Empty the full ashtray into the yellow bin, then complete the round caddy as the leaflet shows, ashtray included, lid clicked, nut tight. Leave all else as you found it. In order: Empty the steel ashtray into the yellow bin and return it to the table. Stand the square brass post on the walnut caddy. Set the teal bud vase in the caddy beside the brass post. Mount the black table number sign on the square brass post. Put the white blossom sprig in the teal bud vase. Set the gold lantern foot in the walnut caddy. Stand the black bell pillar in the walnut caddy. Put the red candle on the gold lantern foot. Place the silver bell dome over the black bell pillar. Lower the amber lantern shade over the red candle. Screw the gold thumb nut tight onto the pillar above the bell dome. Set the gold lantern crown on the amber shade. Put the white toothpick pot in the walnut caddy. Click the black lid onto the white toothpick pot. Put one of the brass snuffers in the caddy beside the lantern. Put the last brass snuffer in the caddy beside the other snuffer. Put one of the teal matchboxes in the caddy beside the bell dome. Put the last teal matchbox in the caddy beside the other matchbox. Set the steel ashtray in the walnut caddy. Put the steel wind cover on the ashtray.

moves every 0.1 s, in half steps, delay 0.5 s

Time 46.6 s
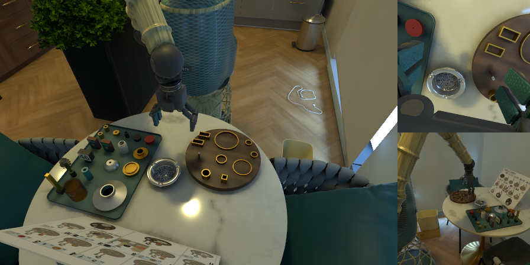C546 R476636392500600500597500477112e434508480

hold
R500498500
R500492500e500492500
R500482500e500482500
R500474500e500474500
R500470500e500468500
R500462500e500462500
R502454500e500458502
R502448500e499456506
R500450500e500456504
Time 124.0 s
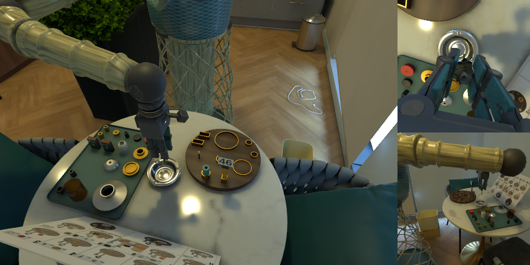C546 R472631361499600501478501403024e364554416

R540498500
R520498500
R506500501
hold
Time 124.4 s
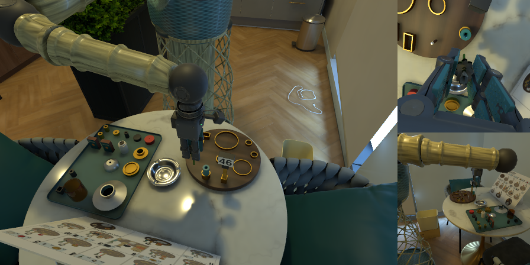C546 R495631359500600501474501403024e385556404

hold
hold
hold
hold
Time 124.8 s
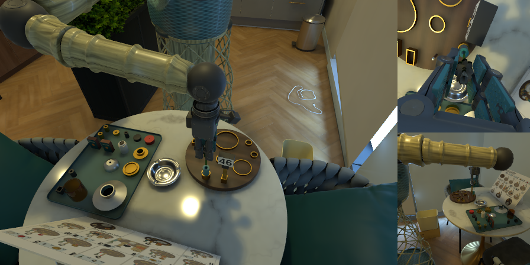C546 R501631359499600500473500404024e390556402

hold
R500500500
R498500500
R500500500
hold
R502502502
R500506502
R498510502
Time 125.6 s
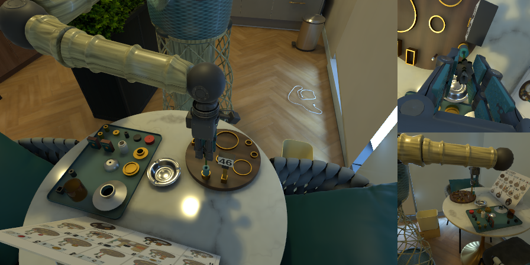C546 R501631359500600500474500404024e390556402

R500514500
R502512500
R502508500
R500504500
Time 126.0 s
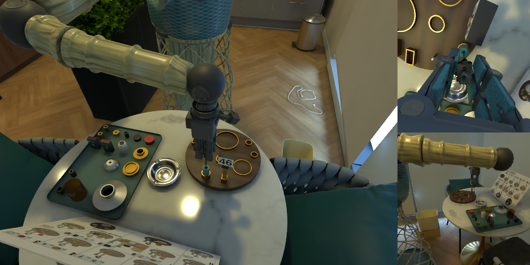C546 R501631359500600500474500404024e390556402

R500504500
R500506500
R502506500
R502504500
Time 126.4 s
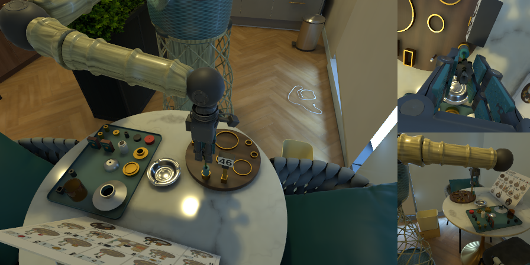C546 R501634359499600500474500404024e390557402

hold
hold
hold
R500504500
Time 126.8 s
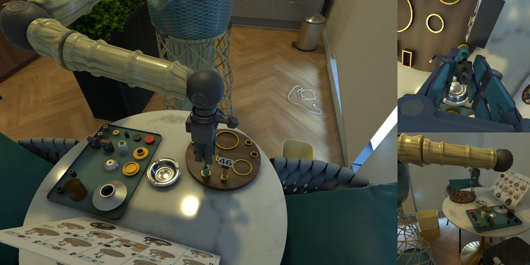C546 R501636359500600500474500404024e390558402

R500510500
R500518500e500514502
R500522500e502520502
R500524502e504514500
R502520502e502508500
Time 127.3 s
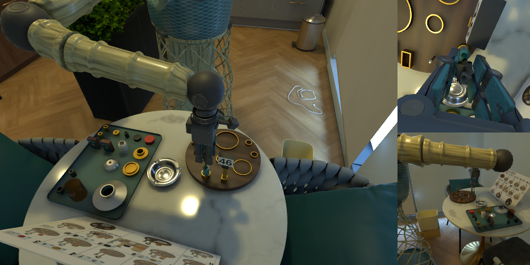C546 R501636359500600500474500404024e390558402

R502512500
R500506500
R500502500
R500502500500502500515
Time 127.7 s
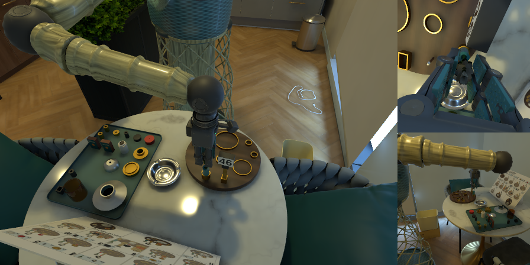C546 R501640359500600500474500404024e391561402

hold
hold
hold
R500496502
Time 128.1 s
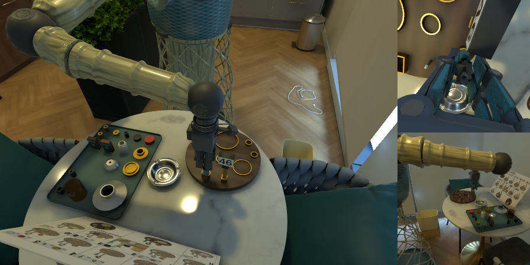C546 R501643359500600500474500404024e391562402

R500484502
R500468500
R500448500
R498438502
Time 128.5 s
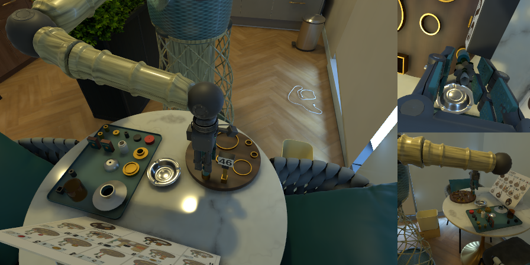C546 R501643359500600500473500404039e391562402

R486438503e479476506
R467450507500500500518
R437492510
R417530512
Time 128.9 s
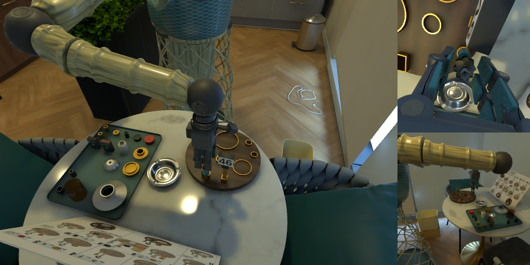C546 R500638359500600500473500404039e390558402

R408548514e426518543
R408550514
R408550514
R408550516
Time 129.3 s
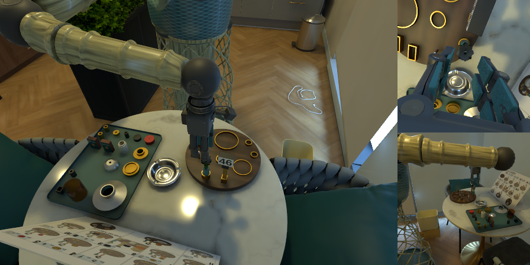C546 R495627360500600500473500404050e382554405

R408550516e439516549
R408550514
R408548514
R412546514
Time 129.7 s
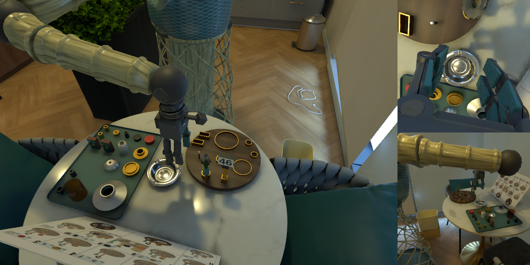C546 R476637363500600500473500404057e367557415

R420544513
R431538512
R449526507502500500500e473508530
R467516505
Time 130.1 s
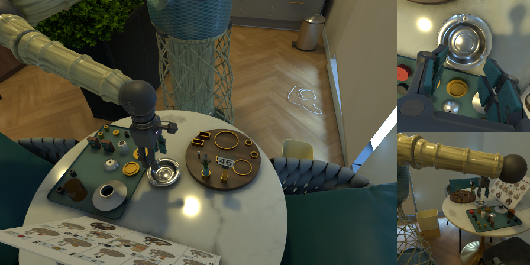C546 R458647366500600500473500404057e357559423

R484508505
hold
hold
hold
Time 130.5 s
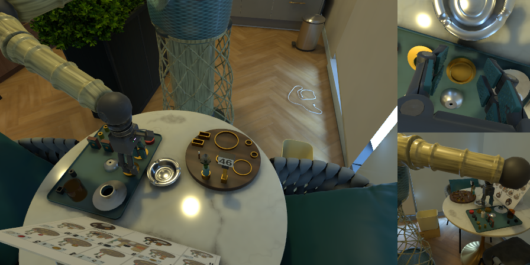C546 R439657369500600500473500404057e345560434

R502508500
R502516502
R502518502
R502516500
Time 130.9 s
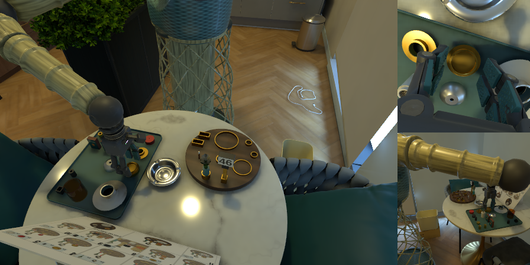C546 R435658369500600501473501404057e344560436

hold
hold
R500500502498498500481
hold
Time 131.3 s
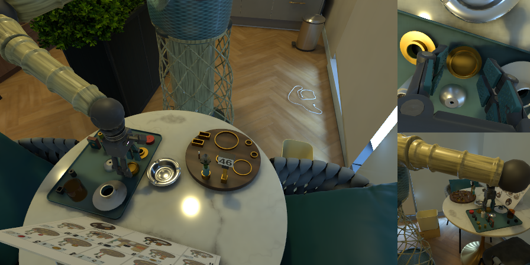C546 R436661369500600501473501404057e345561435

hold
hold
hold
hold
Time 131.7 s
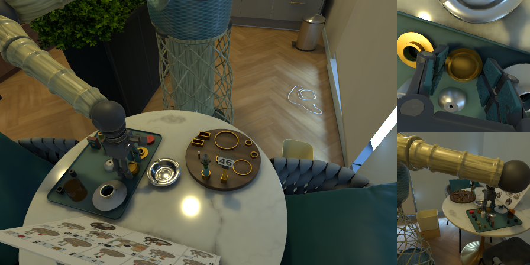C546 R436663369500600501473501404053e345562435

R500498500500502502490
R500486500
R502466500500500500500
R504440500
R510422501
R536422505e505484492
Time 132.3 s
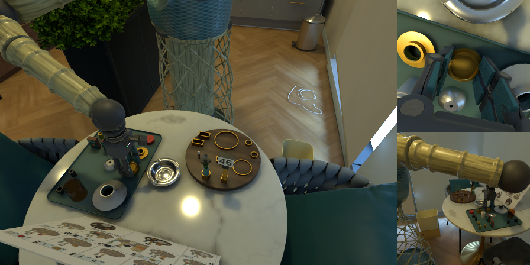C546 R436662369500600500474500404043e345561435

R566432508
R591458512
R603482514
R607498518e561514443
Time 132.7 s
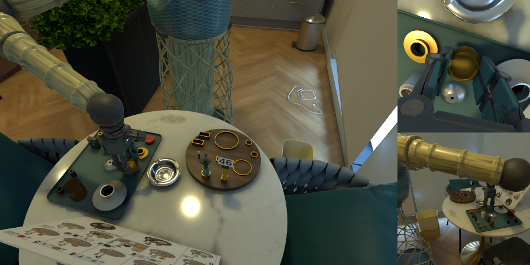C546 R436653369500600500473500404043e343557436

R605500516e565520446
R607500516e571516444
R611500514e575514445
R609500512e579512447
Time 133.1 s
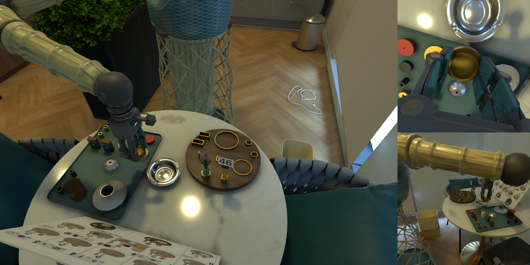C546 R451641371500600500473500404043e351556428

R608502510e585516450
R606504506e585514454
R606506502e590516456
R607510492e596516459
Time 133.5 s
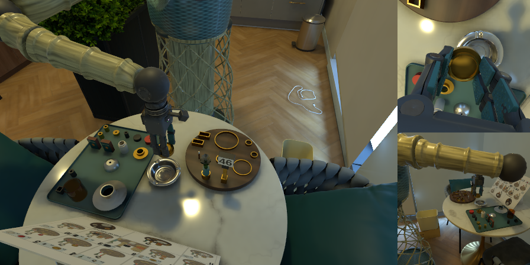C546 R474642375499600500473500404043e367560415

R606514486e598516463
R603518475e597520469
R595524469
R581532467
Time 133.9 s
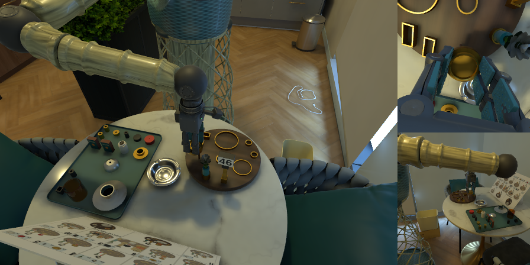C546 R497642376499600500473500404043e386563405

R565536472
R538536483
R517530494
R502516498
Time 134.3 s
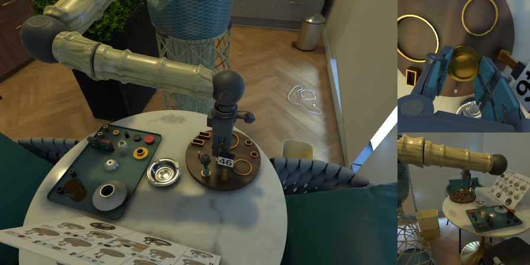C546 R520646372499600501473501404043e408567397

R498504498
hold
hold
hold
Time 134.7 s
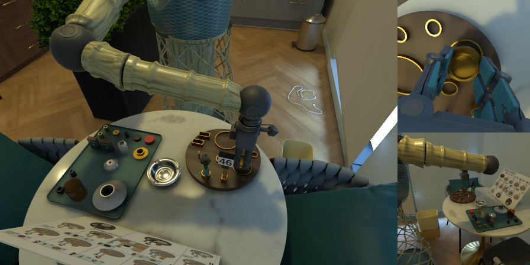C546 R532653367499600501473500404043e418570396

hold
hold
R500498500
hold
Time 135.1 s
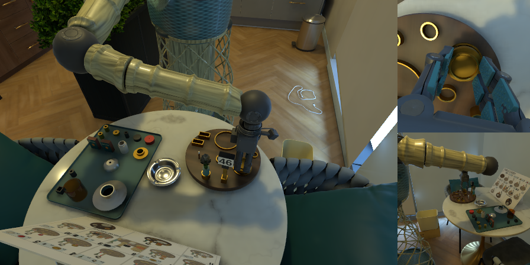C546 R532655367500600500473500404043e419571396

hold
R500500502
R500502502
R500504502
R500504500
R500504500
R500504500
R500506500
R500508500
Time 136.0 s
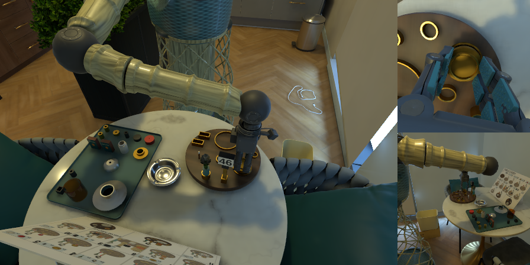C546 R532656367500600500473500404043e418571396

hold
hold
hold
hold
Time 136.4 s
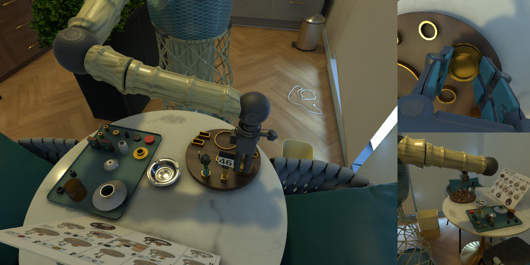C546 R532657367500600500473500404043e418571396

hold
hold
hold
hold
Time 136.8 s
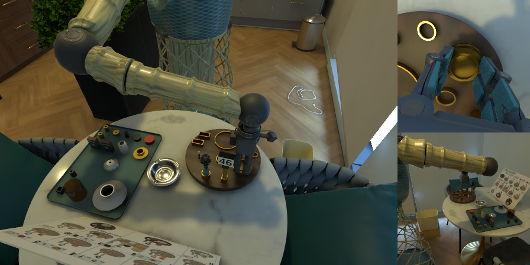C546 R532658367500600500473500404043e419572396

R500500500500500500510
R500500500500500500508
hold
hold
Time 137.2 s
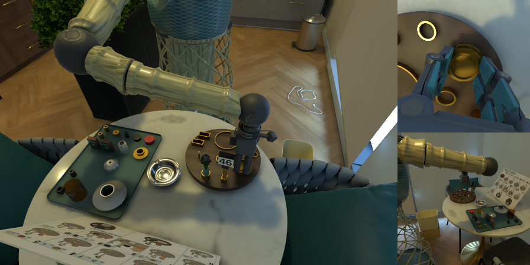C546 R532658367500600500473500404043e419572396

R502496502
R500484502
R496472504e492492499
R478464516e470488503
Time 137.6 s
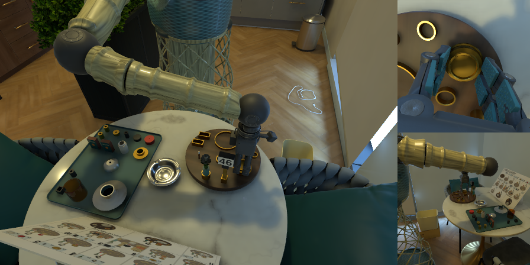C546 R532658367500600500473500404051e418572396

R459464532500500500476e449484507
R435476546e428484513
R422490557e418490521
R418500561e413494526
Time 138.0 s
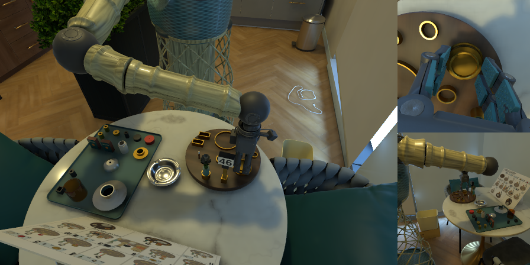C546 R531655367500600500473500404051e417571396

R414502558e415496530
R413504554e412494534
R409504550e414494538
R407506546e410494544
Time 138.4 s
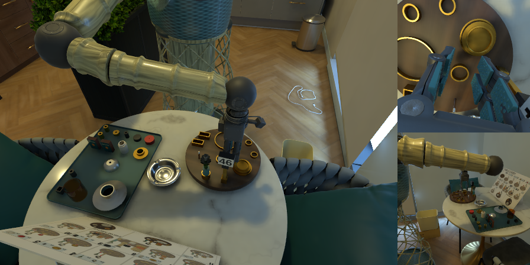C546 R519649376500600500473500404027e403568399

R406508540e413496548
R404508535e415494552
R403508531
R401508529
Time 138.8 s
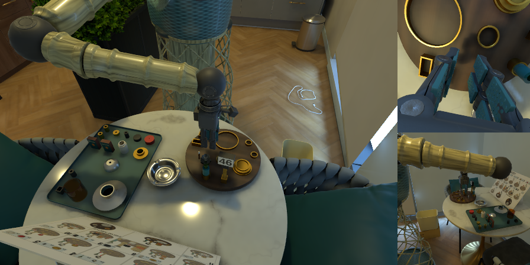C546 R502650387500600500473500404027e389567404

R401510527
R401510525e421488569
R403510523e427490572
R401510523e427484576
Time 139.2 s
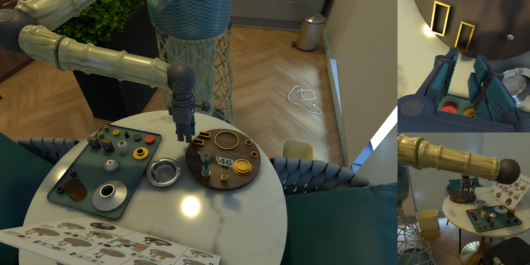C546 R479651396500600500473500404027e364565418

R401510523e430484580
R401510523
R403510523
R414508520
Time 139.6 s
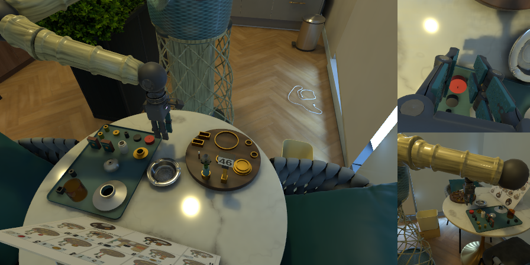C546 R457654402500600500473500404027e346561433

R428506517
R447504513
R465504509
R486502503
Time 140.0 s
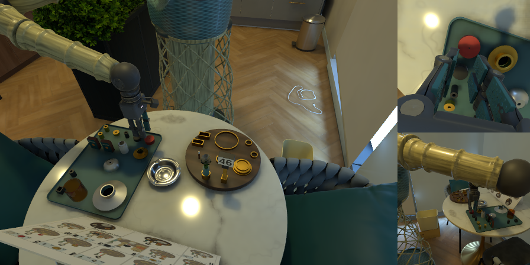C546 R436656407500600500473500404027e332557451

R496500502
hold
hold
hold
